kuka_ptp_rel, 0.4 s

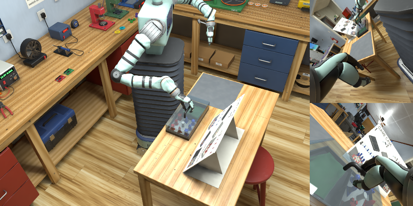R joints -40 38 15 130 24 -51 51, 263 -470 86, 24 -15 -96, 89 -35 28, 24, tips 12 21 104, 18 57 105, 4 58 105. L joints 28 64 -41 129 95 -68 0, 323 161 143, 0 0 -100, -24 97 0, 16, tips 13 -19 105, 12 -59 105, 5 -36 62. Torso joints 350. Base. Camera 408 -1690 1320, -20 70 -69, 98 21 -6

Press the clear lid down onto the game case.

R: PTP_REL {A1 0.49, A2 -0.22, A3 -0.45, A4 -1.08, A5 -0.53, A6 0.80, A7 -0.38}
R: GRIP(25.5)
R: SET_thumb({thumb_x 2.4, thumb_y -1.4, thumb_z 1.0})
L: PTP_REL {A1 0.17, A2 -0.09, A3 -0.07, A4 -0.07, A5 0.04, A6 -0.11, A7 0.13}
L: GRIP(15.5)
